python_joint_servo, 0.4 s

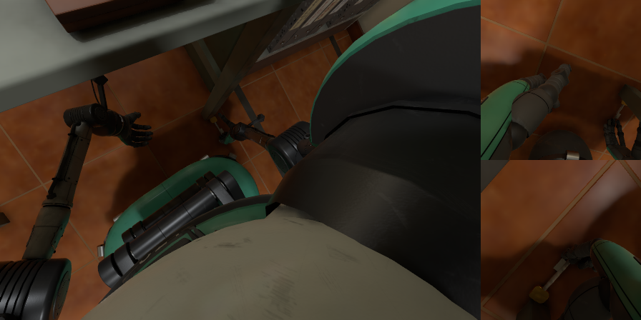R joints 22 11 2 28 53 -14 129, 289 -351 60, 74 1 -68, -68 0 -74, 96, tips 15 -12 123, 21 106 124, 4 108 125, -13 107 121, -29 104 102. L joints 39 2 -43 62 38 -67 85, 386 -91 253, -49 -76 -42, -23 -36 91, 0, tips 65 -96 79, 23 -80 105, 5 -84 111, -13 -79 106, -32 -69 91. Torso joints 6. Base. Head -40 62. Camera 246 -42 949, -14 -30 -94, -55 -77 33
right.servo_j([0.376, 0.188, 0.033, 0.493, 0.930, -0.247, 2.250])
right.gripper.move(0.096)
right.move_thumb(0.015, -0.012, 0.123)
right.move_index(0.021, 0.106, 0.124)
right.move_middle(0.004, 0.108, 0.125)
right.move_ring(-0.013, 0.107, 0.121)
right.move_little(-0.029, 0.104, 0.102)
left.servo_j([0.687, 0.032, -0.751, 1.081, 0.665, -1.171, 1.481])
left.gripper.move(0.000)
left.move_thumb(0.065, -0.096, 0.079)
left.move_index(0.023, -0.080, 0.105)
left.move_middle(0.005, -0.084, 0.111)
left.move_ring(-0.013, -0.079, 0.106)
left.move_little(-0.032, -0.069, 0.091)
torso.move(0.006)
base.move(0.000, 0.000, 0.000)
head.move(-0.699, 1.081)

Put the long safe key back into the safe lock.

right.servo_j([0.293, 0.210, 0.037, 0.607, 1.161, -0.278, 2.041])
right.move_thumb(0.016, -0.012, 0.123)
right.move_middle(0.004, 0.103, 0.126)
left.servo_j([0.687, 0.031, -0.751, 1.080, 0.665, -1.170, 1.480])
left.move_middle(0.004, -0.085, 0.112)
left.move_ring(-0.013, -0.078, 0.106)
left.move_little(-0.032, -0.069, 0.092)
head.move(-0.702, 1.081)
